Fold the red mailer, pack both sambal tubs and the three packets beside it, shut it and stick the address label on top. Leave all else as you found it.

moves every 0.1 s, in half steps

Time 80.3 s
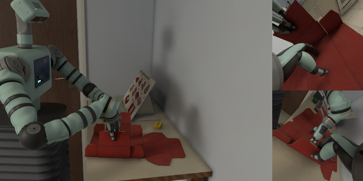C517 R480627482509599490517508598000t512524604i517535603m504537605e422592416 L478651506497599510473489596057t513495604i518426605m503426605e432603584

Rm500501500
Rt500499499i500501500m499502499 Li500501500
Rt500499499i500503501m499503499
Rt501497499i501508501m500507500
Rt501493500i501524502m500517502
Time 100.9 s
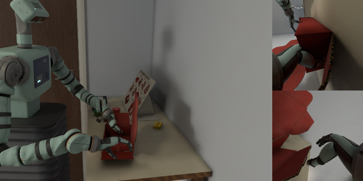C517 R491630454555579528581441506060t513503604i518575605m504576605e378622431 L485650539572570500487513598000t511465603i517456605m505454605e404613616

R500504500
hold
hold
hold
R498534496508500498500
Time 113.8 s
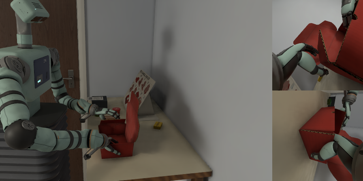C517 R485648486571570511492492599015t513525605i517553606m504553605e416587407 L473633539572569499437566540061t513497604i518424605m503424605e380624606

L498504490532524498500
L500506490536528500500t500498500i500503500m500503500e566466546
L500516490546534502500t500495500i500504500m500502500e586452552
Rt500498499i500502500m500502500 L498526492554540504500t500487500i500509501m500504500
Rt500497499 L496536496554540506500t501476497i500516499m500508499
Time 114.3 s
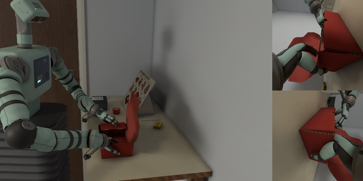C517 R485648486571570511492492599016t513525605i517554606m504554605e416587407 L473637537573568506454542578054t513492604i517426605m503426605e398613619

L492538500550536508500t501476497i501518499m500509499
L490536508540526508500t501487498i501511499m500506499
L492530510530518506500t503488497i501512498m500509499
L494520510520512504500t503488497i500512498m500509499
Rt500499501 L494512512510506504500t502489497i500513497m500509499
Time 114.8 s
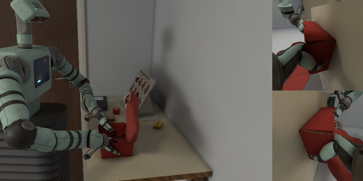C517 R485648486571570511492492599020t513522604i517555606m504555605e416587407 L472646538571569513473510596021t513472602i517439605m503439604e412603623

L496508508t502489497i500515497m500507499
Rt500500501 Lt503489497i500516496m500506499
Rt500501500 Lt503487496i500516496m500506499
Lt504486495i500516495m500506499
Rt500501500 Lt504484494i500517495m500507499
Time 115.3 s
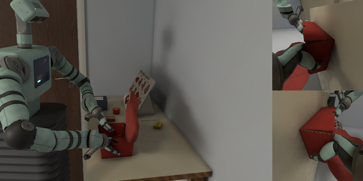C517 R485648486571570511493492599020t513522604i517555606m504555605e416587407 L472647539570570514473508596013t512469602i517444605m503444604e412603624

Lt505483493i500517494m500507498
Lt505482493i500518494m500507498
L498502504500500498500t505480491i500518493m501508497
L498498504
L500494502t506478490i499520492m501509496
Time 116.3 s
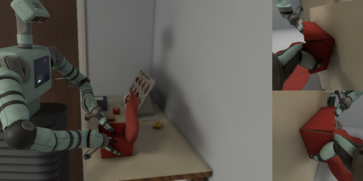C517 R485648486571570511493492599020t513523605i517555606m504555605e416587407 L471646539570570514473507596009t512468602i515447605m504447604e412602624

Lt505478490i499519492
Lt506475488i503520492m500510496
hold
L500496502t506475487i502520491
Lt505477489i500519492
Lt504484493i499515494m500507497
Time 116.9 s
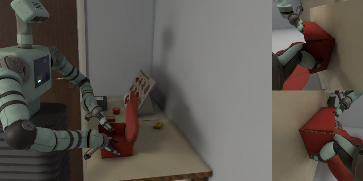C517 R485648486571570511493492599020t513523605i517555606m504555605e416587407 L472646539570570514473507596009t514468603i517447605m504447604e412602624

L498498502500500500500t504481491i499516493m500508496
Lt503484494i499514495m500507497
Lt504480491i500517493m500508496
L498506502t505477489i500519492m500510496
L498516502t505475487i499520491m500510495
L498520500t505474487i499521491m500511495
L498524502t504475487i501518492m500509497
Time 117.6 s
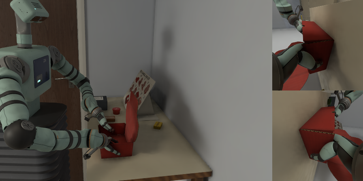C517 R485647486571570511493492599020t513523605i517555606m504555605e416587407 L471647539570570514473507596004t511467602i515451604m504450603e412603623

L500526502t505480491i502514495m500506499
L500526504t505484493i498510496m500504499
L500526504t505488495i497506497m500502499
L502526504t505492498i498504499m500501500
Lt506496499i499502499m499500500
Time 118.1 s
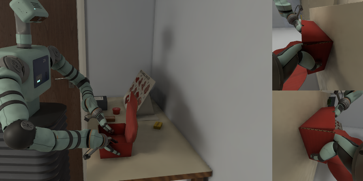C517 R485648486571570511492492599020t513523605i517555606m504555605e416587407 L471648539568572514472507596005t508469602i518452604m504450604e412603623

Lt506494499
Lt506484494i499508496m500504498
L502518506t507473487i500515493m501507497
Lt507472485i500516492m501508496
Lt506475488i499514493m500507497
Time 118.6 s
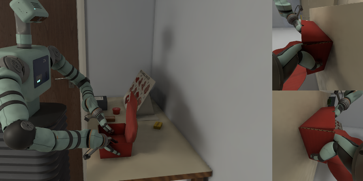C517 R485648486571570511493492599020t513523605i517555606m504555605e416587407 L471649539567573514472507596004t510468603i519453603m504451603e413603623

L502516506t502490496i498506497m500503499
L502514506t500501500i501500500m500499500
L502510506
L502504506e494504502
Lm500501500
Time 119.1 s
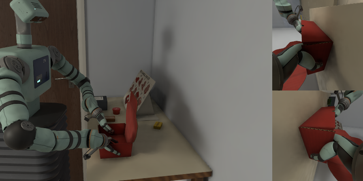C517 R485648486571570511493492599020t513523605i517555606m504555605e416588407 L471648539568572514473507596008t509471603i518452604m504449604e413602623

L502504506
Lt500498500
hold
Rt500502500i500497500m500498500 Lt503500501i500497501m499499501
R494496502500490500500t500505500i500494500m500495500 L506500504500504494500t504488496i500505498m500503499
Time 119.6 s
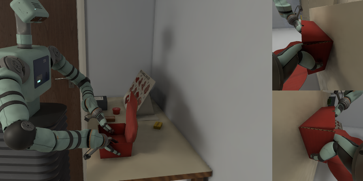C517 R485648486571570511493492599019t513523605i517555606m504555605e416588407 L471648539569571514473507596008t510471604i518451604m504450604e413602623

R488494502500480500500t500505500 L512492502500510494500t505477490i499513495m500507497
R488494492500490500500t500505500i500494500m500495500 L520490498500516496500t505471485i499517492m501509495
R488494484500508500500t500501500i500494500m500495500 L524492488500518496500t504474487i499514494m500508496
R486496482500516500500i500494500m500495500 L522496482500518498500t503480491i500511496m500507498
R486496482502518498500t501501499i500494499m500495500 L520496480500520498500t503481492i501510496m500506498
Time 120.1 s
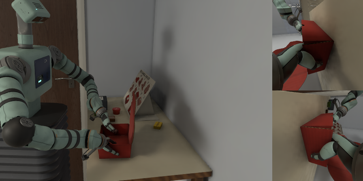C517 R483647483570570511491493599010t512524605i518546606m504548605e414585404 L477647537571570506486507599004t511469603i516453604m503451604e419597624

R488498482502518498500m500495500 L520496482498518498500t503478490i501512495m501507497
R490498484500518498500t501508498i500496498m500499499 L520496486498516500500
R494498490500512500500t502521493i499489495m500496497e462534506 L516496492500512500500t502481492i500510496m500506498
Rt504532487i498482491m500493495e482518506 L506498496500506500500i500510496
R498498500500502498500t505535484i498479489m500491495 L500496498
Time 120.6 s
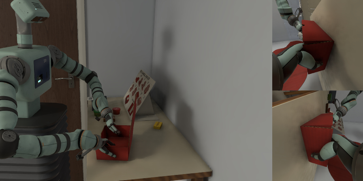C517 R481647479571570503503492600004t512526604i518543605m503544604e403594404 L482647533572570496498507600005t511469603i517453604m504451605e425591622

L498496500500502500500t502479491i500511496m500506497
Ri498479488 Lt503476488i500513494m500507496
Rm502491495 Lt502480492i500510496m500506497
Rt504529487i498482490m502492496 Lt501483493i500508497m500505498
Rt501513496i499492496m501497498 Lt500493498i499503499m500502500
Rt500499500i500501500m499500500 Lt500501500i499500500m501500500
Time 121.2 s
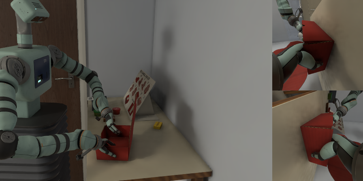C517 R481647479572570503504492600004t512527605i518543605m503544604e402595405 L482647533571570496499507600005t511469604i518453604m503451605e426591622

Ri500501500m499501500 Li499499500m500499500
Rt500499500i501502500m499502500 Lt500501500i500498500m500498500
Rt500499500i500502500m500503500 Lt500501500i500497500m500497500
Rt500497500i500505500m499505500 Lt500504500i500495500m500495500
Rt501492499i500514499m500511500 Lt501512500i500489501m500490500
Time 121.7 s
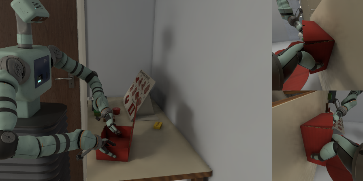C517 R481647479572570503504492600012t512523605i517547605m501549605e402595405 L482647533572570496499507600014t511473604i517448604m503446605e426591622

Rt501487499i500518500m501514501 Lt501513500i500488501m500489500
Rt501492499m501513500
Rt500497500m502509501 Lt501505500i500495500
Rt500501500m501504500
R496494502 L498496500
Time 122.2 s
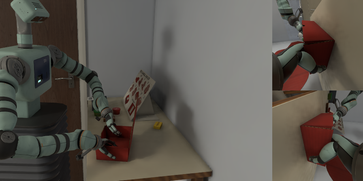C517 R481647479572570503504492600036t512514604i518564605m503563605e402595405 L482647533572570496499507600036t512485604i518437605m503437605e426591622

R482460500 L482462504
R462416496 L464418506500498500500
R458412494506512508500 L462412510496488508500
R468430490512528518500 L472430514490476518500
R476448486516540524500 L484446518486464526500
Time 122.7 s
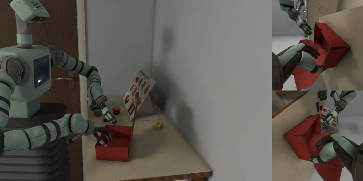C517 R474631477567574499514488598036t513515604i518564605m503563605e396592400 L475631535567574500489510599036t512485604i518437605m503436605e426584628

R480458484518546528500 L490454518484458530500e500494504
R482464482518546528500 L492462518484458530500
R482468482518544526500 L494466516486460526500
R484476488512532518500 L496476512492472518500
R490486494506516510500 L496486506496486510500
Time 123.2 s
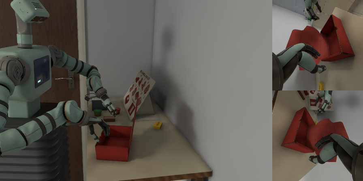C517 R468622472544589489555483582036t513515604i518564605m503563605e391596402 L472622540544589509451516586036t512485604i518437605m503436605e426584628

R496492498502506504500 L496492504498494504500
hold
hold
R500496486506512504500t500498500i500501500m500502500 L486502548500488502500t500502500i500498500m500498500
R502496470512524508500i500502500 L472504596500478504500t500507500i500492500m500493500
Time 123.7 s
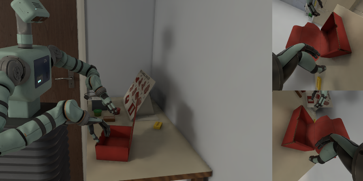C517 R468622470540591490561482577037t512514604i518564605m503564605e391596402 L470622547541590512444515582038t512486604i518436605m503436605e423583631

R502496468514526508500 L466502616500474504500t500513500i500487500m500487500
R502494468514526508500 L466502618500474504500t500517500i500483500m500483500e424454574
R502496464514528510500 L466504618500474504500t500514500i500487500
R504496462514528510500 L466504618502474504500m500492500
R504496462514526510500 L468504618502474504500
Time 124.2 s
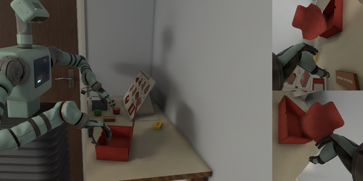C517 R469621460529596494580479556039t512513604i518566605m503565605e386596400 L460623579534592520426513566074t512504604i518417605m503418605e400570650

R504496462514526510500 L470504616500474504500
R504496462514528510500 L470504616500474504500
R504494464512526508500 L468504614502474504500
R502494478508516506500 L468504612502474504500
L470504614502474504500
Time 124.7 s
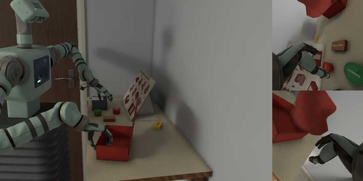C517 R470621452520598500591481537040t512513604i518566605m503565605e383595399 L451625611525593527412510546075t512505604i518417605m503417605e381547656

L472504614502474506500
L470506612500474506500
L468504610500474504500
L468502612502474504500
L466502614502472504500
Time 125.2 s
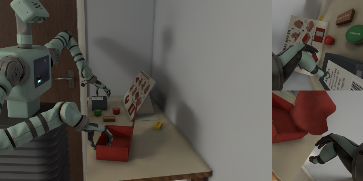C517 R470621452520598499591481537040t512513604i518566605m503565605e383595399 L443627639515594532404506526075t512505604i518417605m503417605e377527652

L466504616500472504500
L468502616500474504500
L468502616502474504500
L470500614502474504500
R498498498 L472498612502474504500
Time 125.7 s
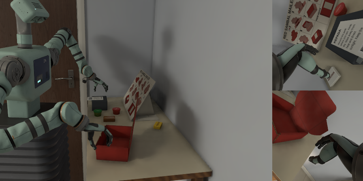C517 R470621453521598499591481537040t512513604i518566605m503565605e383595399 L433629674502594534400502499075t512505604i518417605m503417605e376523651

L474498606502474504500
L476500594500478504500
L482500562500486502500
L490498532502492500500
L496496512502496500500
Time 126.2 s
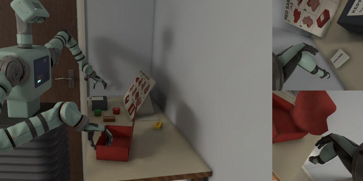C517 R470621453521598499591481537040t512513604i518566605m503565605e383595399 L428629692495594534401500485075t512505604i518417605m503417605e375526652

hold
hold
hold
hold
L498498496
R498498496
